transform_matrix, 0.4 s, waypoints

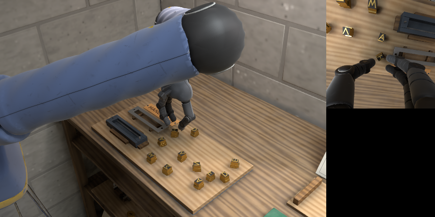R 667 -94 79, -6 5 -100, -34 94 6, 28, tips 0 -26 177, 15 24 178, -15 25 178. Camera 226 -997 829, 33 75 -57, 90 -44 -6
matrix: -0.940 -0.336 -0.055 0.667 -0.338 0.940 0.046 -0.094 0.037 0.062 -0.997 0.079; gripper: 0.028; thumb: 0.000 -0.026 0.177; index: 0.015 0.024 0.178; middle: -0.015 0.025 0.178

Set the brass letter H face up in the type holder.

matrix: -0.916 -0.397 -0.058 0.667 -0.400 0.915 0.046 -0.092 0.035 0.065 -0.997 0.052; index: 0.015 0.025 0.178
